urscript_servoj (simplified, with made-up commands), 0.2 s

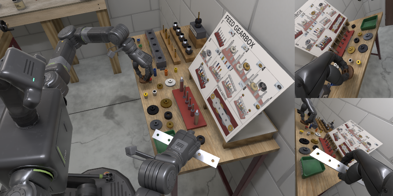R joints 106 58 -82 118 -96 43 -162, 508 -106 138, 25 28 -93, 62 69 37, 26, tips 15 25 124, 25 66 126, 7 67 125, -10 43 56, -22 42 51. L joints 108 84 -82 121 98 -67 3, 427 312 87, 0 0 -100, -82 57 0, 11, tips 15 -30 124, 24 -54 125, 7 -57 126, -10 -42 56, -22 -41 51. Torso joints 186. Base. Camera 404 -448 782, 2 67 -74, 98 -14 -10
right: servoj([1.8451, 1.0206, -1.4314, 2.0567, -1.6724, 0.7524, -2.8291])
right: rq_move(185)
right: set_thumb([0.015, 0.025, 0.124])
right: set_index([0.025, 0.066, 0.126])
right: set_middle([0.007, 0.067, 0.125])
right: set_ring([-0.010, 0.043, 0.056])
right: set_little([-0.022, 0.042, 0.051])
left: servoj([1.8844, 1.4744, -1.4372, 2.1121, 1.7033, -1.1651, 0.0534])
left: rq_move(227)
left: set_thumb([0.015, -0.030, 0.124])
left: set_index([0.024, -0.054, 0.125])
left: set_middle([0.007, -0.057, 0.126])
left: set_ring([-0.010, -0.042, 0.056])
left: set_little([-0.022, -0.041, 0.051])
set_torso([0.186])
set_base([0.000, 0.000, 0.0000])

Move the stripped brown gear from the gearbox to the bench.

right: servoj([1.8459, 1.0206, -1.4310, 2.0570, -1.6718, 0.7534, -2.8287])
right: rq_move(225)
right: set_thumb([0.017, 0.050, 0.117])
right: set_index([0.022, 0.055, 0.122])
right: set_middle([0.006, 0.055, 0.120])
right: set_little([-0.021, 0.042, 0.051])
left: servoj([1.8241, 1.4951, -1.4681, 2.1347, 1.6576, -1.0906, 0.0457])
left: rq_move(255)
left: set_thumb([0.016, -0.043, 0.120])
left: set_index([0.023, -0.051, 0.123])
left: set_middle([0.006, -0.048, 0.121])
left: set_ring([-0.010, -0.043, 0.056])
left: set_little([-0.021, -0.041, 0.051])
set_base([0.000, 0.000, 0.0002])
